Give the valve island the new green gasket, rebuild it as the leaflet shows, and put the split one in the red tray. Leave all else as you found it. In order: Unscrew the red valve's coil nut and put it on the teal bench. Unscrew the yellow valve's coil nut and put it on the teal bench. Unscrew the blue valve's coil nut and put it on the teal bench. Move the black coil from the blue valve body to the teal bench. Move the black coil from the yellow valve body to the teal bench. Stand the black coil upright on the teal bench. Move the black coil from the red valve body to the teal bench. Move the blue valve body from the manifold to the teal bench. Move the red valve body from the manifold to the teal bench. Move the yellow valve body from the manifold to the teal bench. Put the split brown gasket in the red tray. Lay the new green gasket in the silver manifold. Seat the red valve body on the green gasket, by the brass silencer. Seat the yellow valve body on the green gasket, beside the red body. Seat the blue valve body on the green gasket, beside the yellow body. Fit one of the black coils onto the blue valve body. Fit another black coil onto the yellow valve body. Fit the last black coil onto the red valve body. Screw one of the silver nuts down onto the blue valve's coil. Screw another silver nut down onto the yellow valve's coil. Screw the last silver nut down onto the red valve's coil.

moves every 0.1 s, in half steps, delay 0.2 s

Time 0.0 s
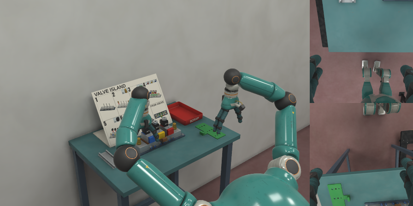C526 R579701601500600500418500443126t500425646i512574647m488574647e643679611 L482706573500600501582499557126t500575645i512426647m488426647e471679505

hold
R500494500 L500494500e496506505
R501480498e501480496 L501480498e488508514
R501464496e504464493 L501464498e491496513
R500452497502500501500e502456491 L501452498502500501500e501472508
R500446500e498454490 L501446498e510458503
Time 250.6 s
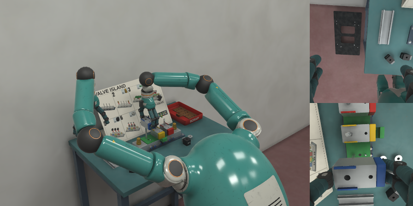C526 R486716638500600500561500421070t500454645i512541646m488540646e557674654 L428687579500600501579499561126t500575645i512426647m488426647e440664514

R500510500
R500508500
R500508500
R500506500
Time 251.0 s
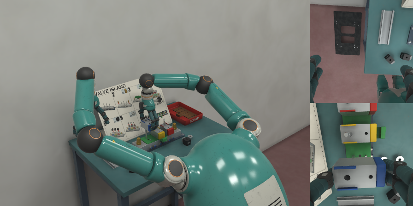C526 R486719638500600500561500421070t500454645i512541646m488540646e557675655 L428687579500600501579499561126t500575645i512426647m488426647e440664514

R500504500
hold
hold
hold
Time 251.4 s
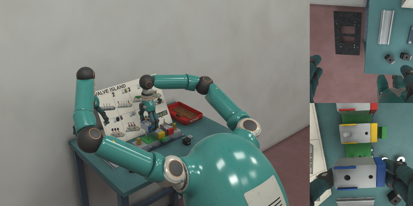C526 R486720638500600500561500421070t500454645i512541646m488540646e557676656 L428687579500600501579499561126t500575645i512426647m488426647e440664514

R500512500
R501528498
R501540498
R501546498e502516510
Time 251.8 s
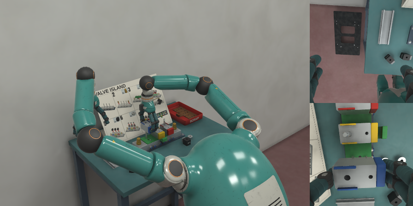C526 R486722638500600500561500421070t500454645i512541646m488540646e557676656 L428687579500600501579499561126t500575645i512426647m488426647e440664514

R501544498e503514508
R501534498
R501524498
R501518498
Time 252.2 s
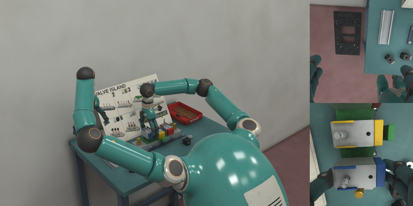C526 R486732638500600500561500421070t500454645i512540646m488540646e557681658 L428687579500600501579499561126t500575645i512426647m488426647e440664514

R501514498
R501510498
hold
hold
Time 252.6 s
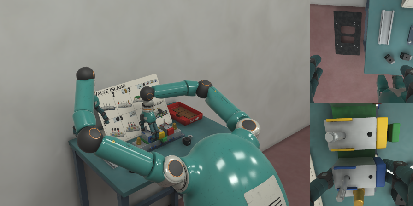C526 R486736638500600500561500421070t500454645i512540646m488540646e557682659 L428687579500600501579499561126t500575645i512426647m488426647e440664514

hold
R501502498t500515499i500488499m500488499
R501502498500498500500t500500501i500499500m500499500
Rt500499500i500502500m500502500
R500498500500500500500t500498500i500503500m500503500
R500484500t500498500i500504500m500504500
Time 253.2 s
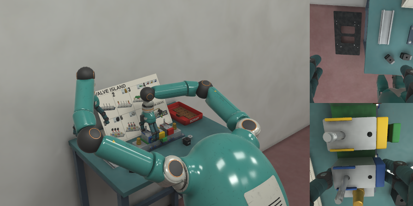C526 R486736638500600500562500421073t500451646i512541646m488541646e557683659 L428687579500600501579499561126t500575645i512426647m488426647e440664514

R498464499t500494500i500510500m500510500
R498446496t500492500i500510500m500511500
R496436489t500496500m500508500e493466481
R492434475t500500499e487462473
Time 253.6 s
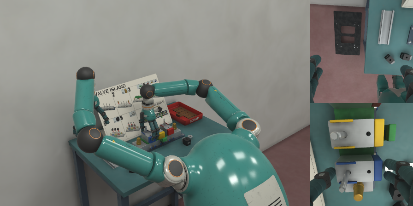C526 R486731637500600500561500421084t500447646i512548647m488548647e557681658 L428687579500600501579499561126t500575645i512426647m488426647e440664514

R486438461500506500500t500502500e481466467
R484458454500540500500e481470467
R484480452498576499500e479472466
R482498450498596499500e479478469
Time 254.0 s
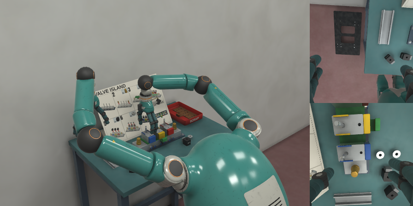C526 R484717630500600500551500414091t500445645i512553646m488553647e554672651 L428687579500600501579499561126t500575645i512426647m488426647e440664514

R480508446500604500500e478482468
R478518439500608500500e474480462
R476528429500608500500e470486458
R473532424500608500500e467488453
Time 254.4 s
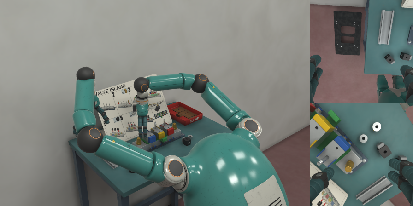C526 R480717620500600500488500401091t500445646i512553646m488553647e550669646 L428687579500600501579499561126t500575645i512426647m488426647e440664514

R473536421498608499500e463490447
R473536421498608499500e465492443
R474538423500608500500
R478536431500602500500e464518459
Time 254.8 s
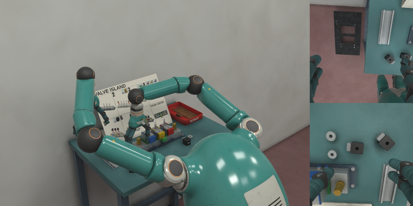C526 R474724603500600500420500440091t500445646i512553646m488553647e543666635 L428686579500600501579499561126t500575645i512426647m488426647e440664514

R480534443500588500500e467530474
R487538463500552500500e475530486
R493538481499518502500e487518494
R498524493e494510500
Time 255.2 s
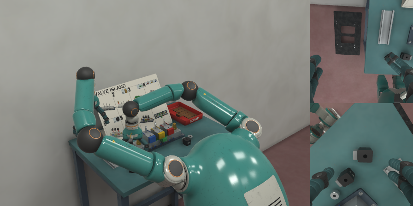C526 R469732589500600500400500505091t500445646i512553646m488553647e535669625 L428686579500600501579499561126t500575645i512426647m488426647e440664514

hold
R500500500500500500500
hold
R500502500t500504500i500495500m500496500
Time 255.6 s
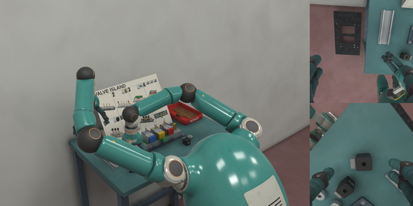C526 R469736588500600500400500508091t500445646i512553646m488553647e533671625 L428687579500600501579499561126t500575645i512426647m488426647e440664514

R502514501500498500500t500512500i500488500m500488500
R502526501500496500500i500488500m500488500
R500536500500496500500t500509500i500488500m500488500
R500540500500496500500i500488500m500488500
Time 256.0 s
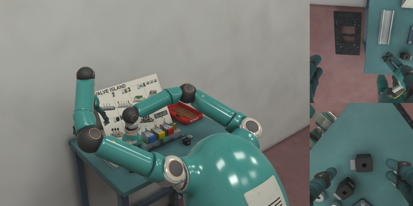C526 R469738588500600500400500507076t500453646i512546646m488546647e533672625 L428687579500600501579499561126t500575645i512426647m488426647e440664514

R500536500t500504500i500488500m500488500
R500528500t500506500i500488500m500488500
R500516500t500511500i500495500m500495500
Rt500512500i500495500m500495500
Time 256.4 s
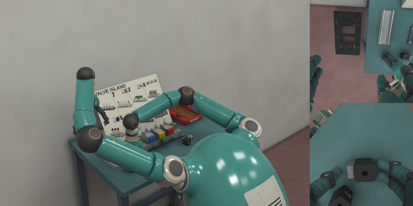C526 R469746588500600500400500505055t500459646i512532647m488532647e532676626 L428687579500600501579499561126t500575645i512426647m488426647e440664514

R500500500t500505500i500499500m500499500
Rt500503499i500494499m500494499
Rt500508498i500490498m500489498
Rt500514496i500486497m500486497
Ri500488497m500488497
Rt500516496i500488497m500487497
hold
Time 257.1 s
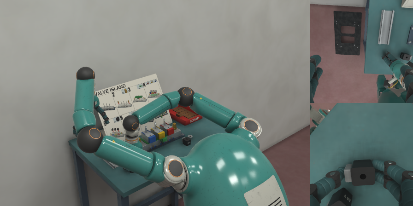C526 R469748588500600500400500505040t500468645i512525646m488525647e531677626 L428687579500600501579499561126t500575645i512426647m488426647e440664514

hold
R500488500
R502476501500498500500
R504462514500486500500e512480505
R508450531500468500500e520478517
R511444554500438500500e530484536
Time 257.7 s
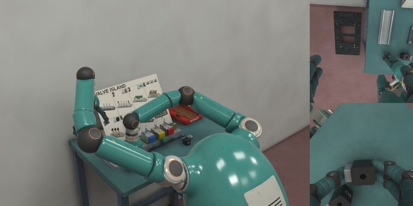C526 R469744588500600500400500503040t500468645i512525646m488525647e532676626 L428687579500600501579499561126t500575645i512426647m488426647e440664514

R515446574500410500500e531498550
R519448585500398500500e535504557
R521448589500396500500e538504554
R519446588500396500500e537500545
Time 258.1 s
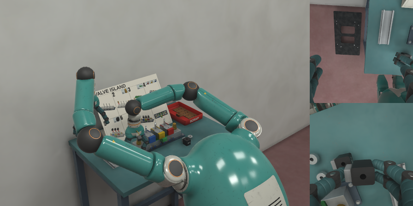C526 R473731604500600500417500444040t500468645i512525646m488525647e539673637 L428687579500600501579499561126t500575645i512426647m488426647e440664514

R521446586500396500500e534502540
R521446586502394501500e535500536
R519448588502394501500e531500529
R518448584500396500500e524498521
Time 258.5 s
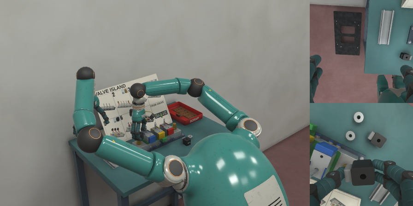C526 R477720623500600500480500402040t500468645i512525646m488525647e547674646 L428687579500600501579499561126t500575645i512426647m488426647e440664514

R519454577500400500500e520500517
R515476563502418501500e515504516
R511500546503442500500
R506520526501468498500
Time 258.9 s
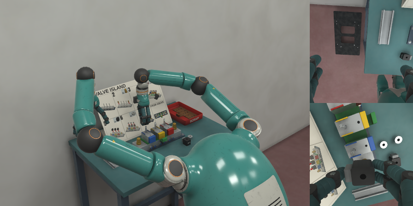C526 R481711638500600499543499410040t500468645i512525646m488525647e551673650 L428687579500600501579499561126t500575645i512426647m488426647e440664514

R502532513500490500500
R500524506
hold
hold
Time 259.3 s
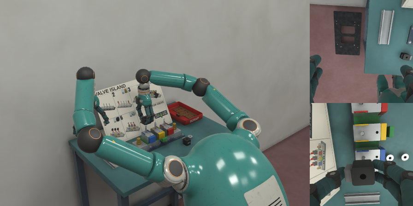C526 R482716643500600499561499420040t500468645i512525646m488525647e553677653 L428687579500600501579499561126t500575645i512426647m488426647e440664514

hold
R500500497
R501504496
R501506496
R503508497
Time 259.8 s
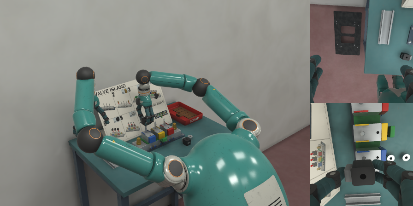C526 R482716643500600500560500420040t500468645i512525646m488525647e553677654 L428687579500600501579499561126t500575645i512426647m488426647e440664514

R503510497500498500500
R501510498
R500510500500500500500
R500510500
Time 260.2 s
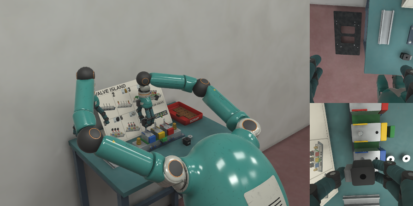C526 R483718642500600500561500421040t500468645i512525646m488525647e553679654 L428687579500600501579499561126t500575645i512426647m488426647e440664514

R500510500
R500510500
R500510500
R500510500
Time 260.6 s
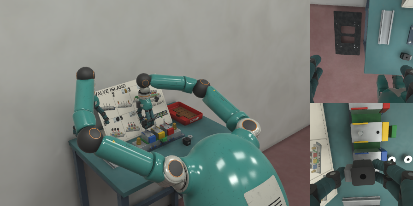C526 R482721642500600500561500421040t500468645i512525646m488525647e554680655 L428687579500600501579499561126t500575645i512426647m488426647e440664514

R500510500
R500510500
R500510500
R500510500
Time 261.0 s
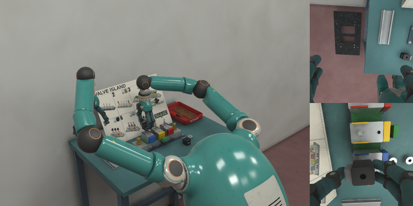C526 R482723642500600500561500421040t500468645i512525646m488525647e554681656 L428687579500600501579499561126t500575645i512426647m488426647e440664514

R500510500
R500510500e504496501
R500510500e504496501
R501508498e503502503
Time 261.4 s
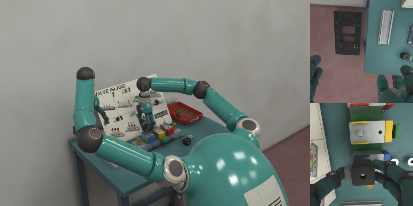C526 R482725642500600500561500421040t500468645i512525646m488525647e554682656 L428687579500600501579499561126t500575645i512426647m488426647e440664514

R501510498
R500510500
R500508500
R500506500
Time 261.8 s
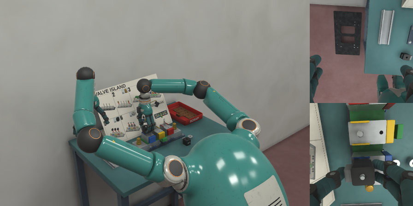C526 R483727642500600500561500421040t500468645i512525646m488525647e554682657 L428687579500600501579499561126t500575645i512426647m488426647e440664514

R500504500
hold
hold
R500502500t500508498i500494498m500493498
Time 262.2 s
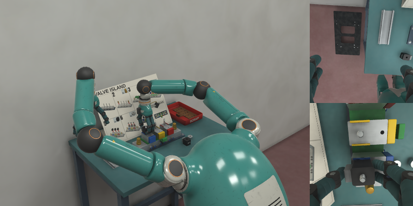C526 R483728642500600500561500421041t500467646i512525646m488526647e554683657 L428687579500600501579499561126t500575645i512426647m488426647e440664514

Rt500500501i500499500m500499500
Rt500499500i500501500m500502500
R500500500t500498500i500503500m500503500
R500484500t500497500i500504500m500504500
R500466497t500492500i500511500m500511500
R499446492t500492500i500512500m500512500
R500438482500504500500t500496500
R499450465500526500500
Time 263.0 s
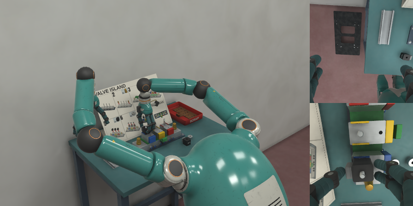C526 R483724642500600500561500421055t500461646i512533647m488533647e554680655 L428687579500600501579499561126t500575645i512426647m488426647e440664514

R499472452500554500500m500501500e491472479
R498494441500582500500e493474481
R499512436500598500500e494476482
R500528429498604499500
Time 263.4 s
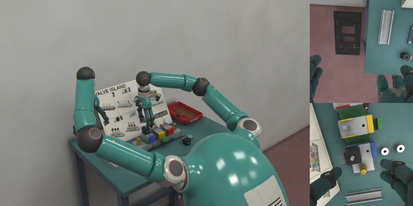C526 R482715633500600500536500407064t500459646i512539647m488539647e552674651 L428687579500600501579499561126t500575645i512426647m488426647e440664514

R500538421498604499500
R498540419498606499500e482486474
R500540423498606499500e482482472
R501546435500588500500e481492476
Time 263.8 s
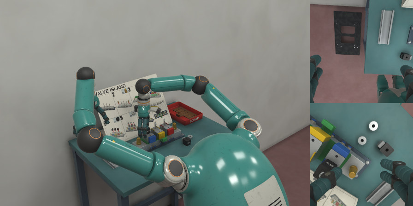C526 R482721617500600500461500408064t500459646i512539647m488539647e549671646 L428687579500600501579499561126t500575645i512426647m488426647e440664514

R501554450500562500500e482504484
R499554470498534499500e487512494
R499544486
R500526494499502502500
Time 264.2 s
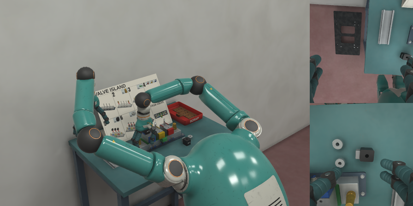C526 R482732605500600501417500444063t500459646i512539647m488539647e545671642 L428687579500600501579499561126t500575645i512426647m488426647e440664514

R500510500
hold
hold
R499512502t500503500i500497500m500497500
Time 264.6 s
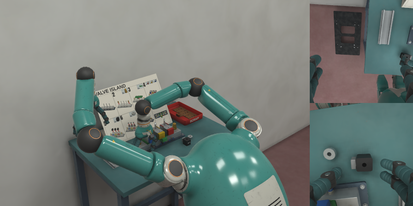C526 R482736604500600500416500446063t500459646i512539647m488539647e545672643 L428687579500600501579499561126t500575645i512426647m488426647e440664514

R499528502500498500500t500505500i500495500m500495500
R499538502i500495500
R499540502500498500500t500505500i500495500m500495500
R500536500t500506500i500495500m500494500
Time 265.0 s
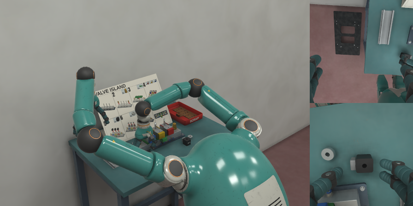C526 R482740604500600500416500445057t500462646i512536647m488536647e544675644 L428687579500600501579499561126t500575645i512426647m488426647e440664514

R500528500i500495500m500494500
R500516500t500506500i500495500m500494500
Rt500506500i500495500m500494500
Rt500506500i500495500m500494500
